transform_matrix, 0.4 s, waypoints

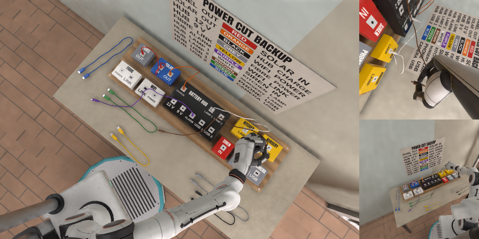R 862 -94 233, 91 -26 -33, 27 96 -3, 0, tips 24 54 155, 26 79 157, 10 64 90, -14 61 80, -31 59 73. Base. Camera 529 49 1277, 7 13 -99, 86 -51 0
matrix: -0.327 0.270 0.906 0.862 0.066 0.962 -0.263 -0.094 -0.943 -0.026 -0.332 0.233; gripper: 0.000; thumb: 0.024 0.054 0.155; index: 0.026 0.079 0.157; middle: 0.010 0.064 0.090; ring: -0.014 0.061 0.080; little: -0.031 0.059 0.073
base: 0.000 0.000 0.000

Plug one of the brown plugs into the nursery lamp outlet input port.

matrix: -0.323 0.302 0.897 0.903 0.091 0.953 -0.288 -0.116 -0.942 -0.012 -0.336 0.186; thumb: 0.025 0.063 0.151; index: 0.028 0.071 0.153; middle: 0.010 0.064 0.089; little: -0.031 0.060 0.072
